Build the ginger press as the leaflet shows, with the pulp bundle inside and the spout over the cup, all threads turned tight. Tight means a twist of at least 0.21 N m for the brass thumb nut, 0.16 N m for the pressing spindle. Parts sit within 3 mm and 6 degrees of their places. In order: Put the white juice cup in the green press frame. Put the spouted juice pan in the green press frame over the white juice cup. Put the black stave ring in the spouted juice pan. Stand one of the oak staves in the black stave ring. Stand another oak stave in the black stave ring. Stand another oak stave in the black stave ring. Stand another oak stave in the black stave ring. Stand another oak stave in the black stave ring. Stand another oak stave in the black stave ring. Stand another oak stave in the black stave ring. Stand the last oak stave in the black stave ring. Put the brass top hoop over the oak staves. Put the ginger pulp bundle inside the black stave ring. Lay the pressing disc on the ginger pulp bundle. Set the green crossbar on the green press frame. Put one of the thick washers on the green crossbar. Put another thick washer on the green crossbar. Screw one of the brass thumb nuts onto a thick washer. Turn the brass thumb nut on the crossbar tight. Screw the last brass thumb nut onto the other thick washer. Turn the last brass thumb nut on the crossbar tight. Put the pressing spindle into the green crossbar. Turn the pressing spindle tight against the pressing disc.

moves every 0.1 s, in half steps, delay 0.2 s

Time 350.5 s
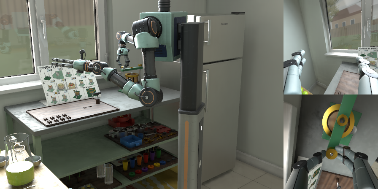C515 R460606876500600499584500446021t500481645i512519646m488519647e513556816 L391567685409492540538518591126t500575645i512426647m488426647e511601627

Rt500497500i500504500m500504500
Ri500502500
Rt500497500i500501500
Ri500501500
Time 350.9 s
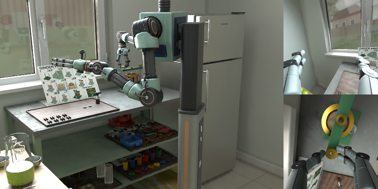C515 R460606876500600499583500445029t500477646i512523646m488523647e513556816 L391567685409492540538518591126t500575645i512426647m488426647e510601627

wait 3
R503496497502452501500
R501496496502406501500
R502498494500382500500
R501498493500380500500
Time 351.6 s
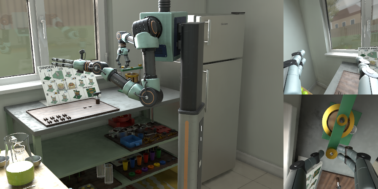C515 R460606876500600499589500454033t500474646i512524646m488525647e513556816 L391567685409492540538518591126t500575645i512426647m488426647e510601627

R501496496500380500500
R501496496500378500500
R502496494500380500500
R504498495502378501500
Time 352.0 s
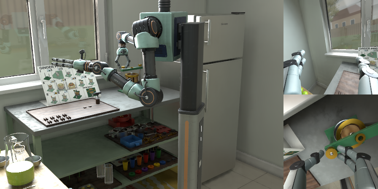C515 R460606875500600499593500536033t500474646i512524646m488525647e513557816 L391567685409492540538518591126t500575645i512426647m488426647e510601627

R504498495502378501500
R505496497500378500500
R504496495500380500500
R503496497500378500500
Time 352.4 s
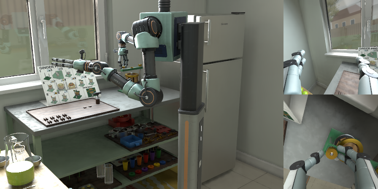C515 R460606875500600500534500594033t500474646i512524646m488525647e514557816 L391567685409492540538518591126t500575645i512426647m488426647e510601627

R504498498500380500500
R504498498500380500500
R504498498500378500500
R504496498500378500500
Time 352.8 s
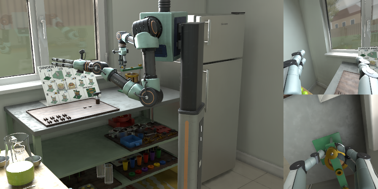C515 R461606875500600500452500588033t500474646i512524646m488525647e514558816 L391567685409492540538518591126t500575645i512426647m488426647e510601627

R504496498500380500500
R503498500500380500500
R503498500500380500500
R501496498500380500500
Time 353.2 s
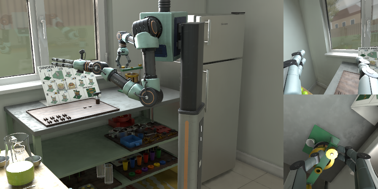C515 R461606875500600500402500521033t500474646i512524646m488525647e514558816 L391567685409491540538518591126t500575645i512426647m488426647e510601627

R501496498500380500500
R501498498500380500500
R500498500500380500500
R498496499502380501500
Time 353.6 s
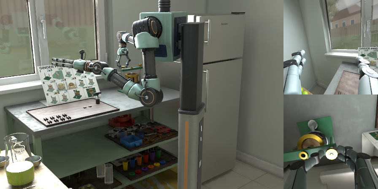C515 R461606875500600500420500440033t500474646i512524646m488525647e514558816 L391567685409492540538518591126t500575645i512426647m488426647e510601627

R500496497502378501500
R500496497500380500500
R500496497500382500500t500502500i500499500m500497500
R500498497500414500500t500506500i500495500m500494500
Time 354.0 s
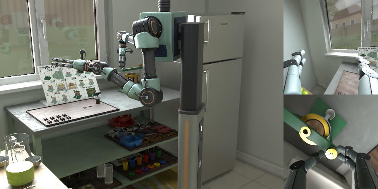C515 R461606876499600500493500400033t500474646i512524646m488525647e514557816 L391567685409492540538518591126t500575645i512426647m488426647e510601627

R503498497500458500500
Rt500505500m500494500
Rt500501499i500495500m500495499
R503496497500534500500t500500499m500499499
